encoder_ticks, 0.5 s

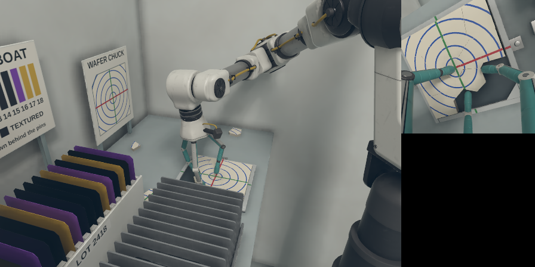R joints -12 65 -12 135 63 -99 39, 279 -374 827, -20 -2 -98, 97 10 -20, 59, tips 0 -36 199, 31 18 199, -31 18 199. Torso joints 418. Base. Camera 458 304 1337, -21 -86 -47, -97 23 1
1914,2792,1910,3584,2760,919,2495,59,0,-36,199,31,18,199,-31,18,199,418,0,0,2048

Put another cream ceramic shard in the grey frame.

2006,2843,1839,3588,2787,969,1997,60,0,-36,199,32,18,199,-32,18,199,418,0,0,2048
